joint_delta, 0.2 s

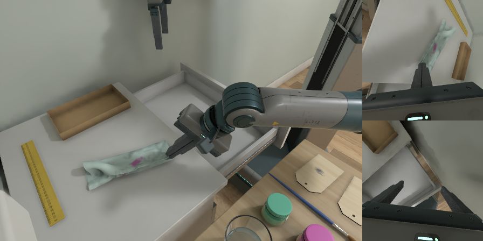R joints 47 -5 -47 81 33 -115 54, 599 64 910, 0 0 -100, 0 -100 0, 128. L joints -14 36 15 103 50 -59 69, 509 510 785, 60 -14 -79, 77 -19 61, 1. Torso joints 811. Camera 425 882 1268, 10 -71 -69, -99 -11 -4

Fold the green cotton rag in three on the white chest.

L500500500499501500500515
